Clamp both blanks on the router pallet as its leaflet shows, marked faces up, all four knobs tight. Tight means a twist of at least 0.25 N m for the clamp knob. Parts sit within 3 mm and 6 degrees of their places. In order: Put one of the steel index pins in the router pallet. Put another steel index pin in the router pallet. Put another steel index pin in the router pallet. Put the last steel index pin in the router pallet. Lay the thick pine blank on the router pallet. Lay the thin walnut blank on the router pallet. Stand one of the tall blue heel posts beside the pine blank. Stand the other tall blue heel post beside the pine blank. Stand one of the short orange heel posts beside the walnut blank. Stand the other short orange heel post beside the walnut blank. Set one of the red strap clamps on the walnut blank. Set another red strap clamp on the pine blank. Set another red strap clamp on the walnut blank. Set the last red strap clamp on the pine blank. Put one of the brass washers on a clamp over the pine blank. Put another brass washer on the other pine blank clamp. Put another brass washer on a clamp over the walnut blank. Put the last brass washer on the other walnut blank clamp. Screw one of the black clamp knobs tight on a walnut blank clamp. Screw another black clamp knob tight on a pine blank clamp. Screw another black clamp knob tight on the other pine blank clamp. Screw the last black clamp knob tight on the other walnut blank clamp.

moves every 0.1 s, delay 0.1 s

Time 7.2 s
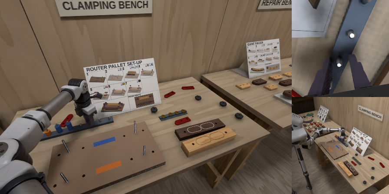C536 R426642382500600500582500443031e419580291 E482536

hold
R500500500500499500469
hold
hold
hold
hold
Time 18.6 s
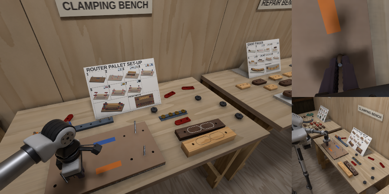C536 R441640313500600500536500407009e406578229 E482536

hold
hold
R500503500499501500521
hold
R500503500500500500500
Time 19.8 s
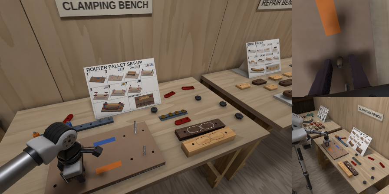C536 R441641313500600500535500406030e406578229 E482536

R499471517
R499472533
R498481545
R497491552
R497498555
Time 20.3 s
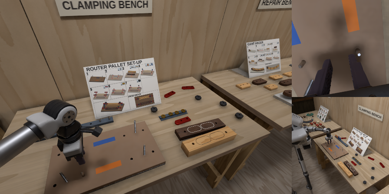C536 R440628326500600500535500406030e406572242 E482536

R497500556
R496501555
R496502555
R497502556
R497502555
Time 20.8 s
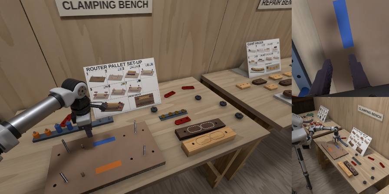C536 R439627355500600499535499406030e410571270 E482536

R496502554
R496502551
R497502540
R498502528
R498501515
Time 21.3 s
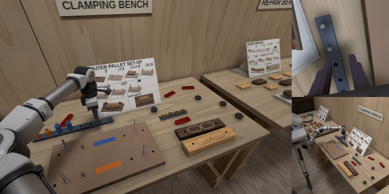C536 R437628382500600499535499406030e421573293 E482536

hold
hold
hold
hold
R500509500
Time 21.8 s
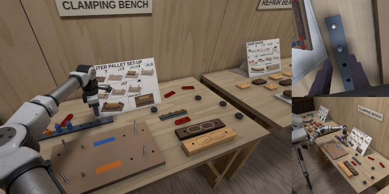C536 R437628386500600500535500406030e423573297 E482536

R501518500
R501524500
R500524501
R500522500
R500518500
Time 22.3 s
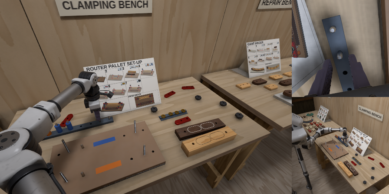C536 R437638386500600500535500406030e422578297 E482536

R500510500
R500503500
hold
hold
R500500500500500499470
hold
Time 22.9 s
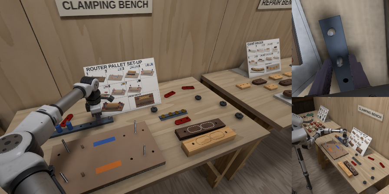C536 R437642386500600500535500406030e422580297 E482536

hold
hold
hold
hold
hold
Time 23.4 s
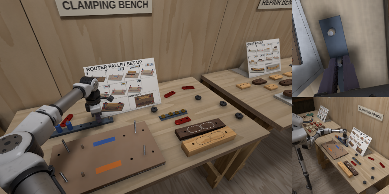C536 R437642386500600500535500406009e422580297 E482536

hold
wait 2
R500490500
R502479499
R511472492
R522472483
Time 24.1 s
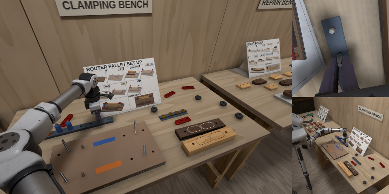C536 R438636386500600500535500406009e422578297 E482536

R532480476
R539491472e492497488
R542498470
R542502469
R541502470
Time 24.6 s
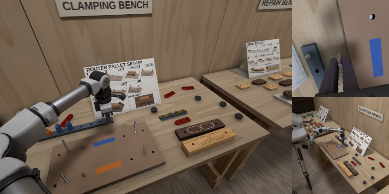C536 R457630372500600500535500406009e418574290 E482536

R538502472
R530502478
R521502485
R512501493
R504500498
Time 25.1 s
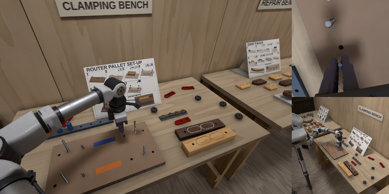C536 R473631360500600500535500407009e417573288 E482536

hold
hold
R502507500
R504513499
R503513500
R499510501
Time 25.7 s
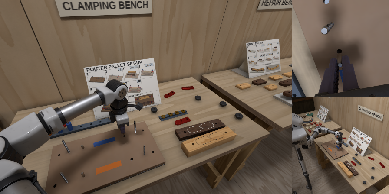C536 R474633360500600500535500406009e417574288 E482536

R497509501
R497509501
R499511501
R499513500
R500509500
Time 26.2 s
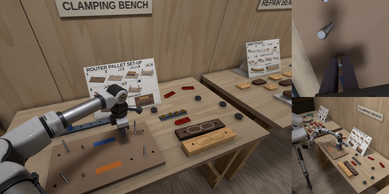C536 R473639360501600500535500406009e417577289 E482536

hold
hold
R499502500500500501521
hold
hold
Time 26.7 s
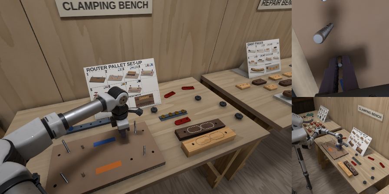C536 R473641360500600500535500406014e417577289 E482536

R500501500
hold
hold
R500500500
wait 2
R500491500
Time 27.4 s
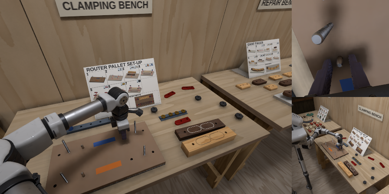C536 R473641360500600500535500406030e417577289 E482536

R499481501
R493473508
R486472516
R478479527
R473489533
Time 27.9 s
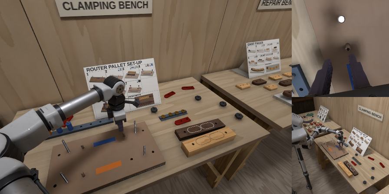C536 R469630365500600500535500406030e418572289 E482536

R470496536
R469500537
R471501535
R473502532
R479502525
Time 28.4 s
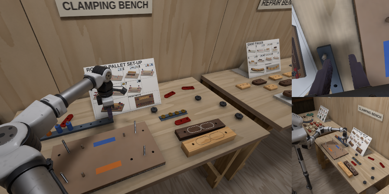C536 R453628384500600499535499406030e424572297 E482536

R485501518
R492501509
R498501503
hold
hold
R501509500
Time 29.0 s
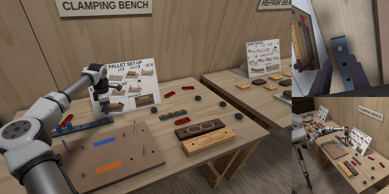C536 R448628391500600500535500406030e427573302 E482536

R501518500
R501524501
R501524501
R501522500
R500517500
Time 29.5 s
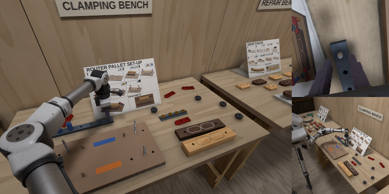C536 R449638391500600500535500406030e427578303 E482536

R499510500
hold
R500500500
hold
R500500500500499500470
hold
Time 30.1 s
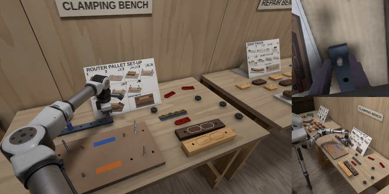C536 R449642391500600500535500406030e427580303 E482536

hold
hold
hold
hold
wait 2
R500490500
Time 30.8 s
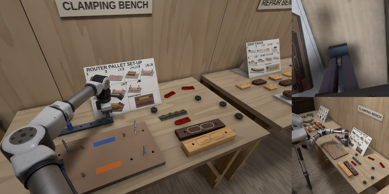C536 R448642391500600500536500407009e427580303 E482536

R501478499
R503466496
R506461490
R513465478
R519475466
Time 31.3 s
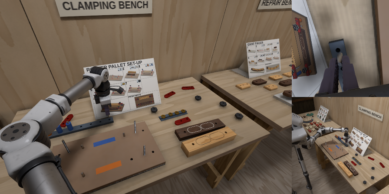C536 R450629389499600500536500407009e426573301 E482536

R523486459e483494475
R525495457499501499500
R526503456
R527507455
R527509455
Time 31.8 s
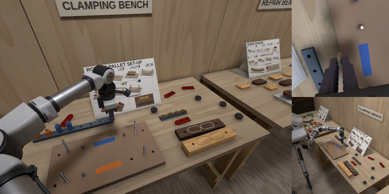C536 R462622368499600500535501406009e418569288 E482536

R526510456
R526510456
R526510456
R525510458
R523509461
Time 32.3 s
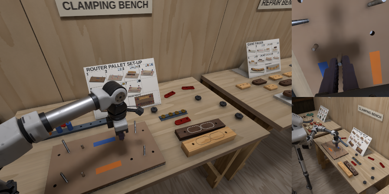C536 R477628341499600500535501406009e412569277 E482536

R519507469
R513505478
R506503489
R502501497
hold
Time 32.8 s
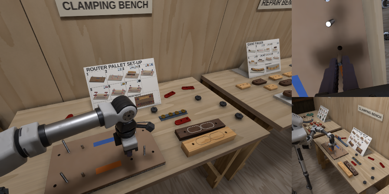C536 R484630329500600500535500406009e412569275 E482536

hold
R503507500
R506513500
R504513500
R500509501
